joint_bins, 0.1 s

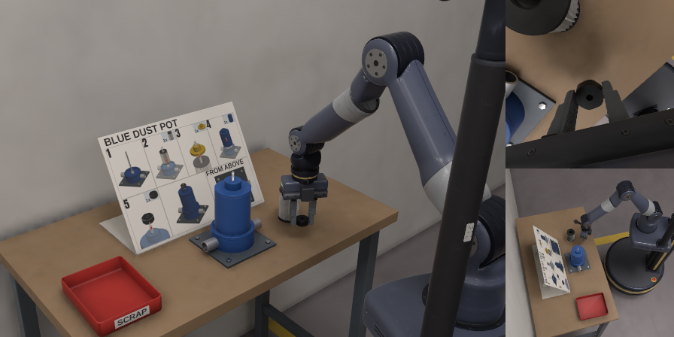R joints -21 48 85 0 47 -150, 504 166 58, -1 -1 -100, -16 -99 1, 34. Torso joints 512. Camera -720 712 866, 85 -28 -45, -31 -95 2

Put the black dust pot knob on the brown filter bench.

128 133 128 128 123 128 1 128
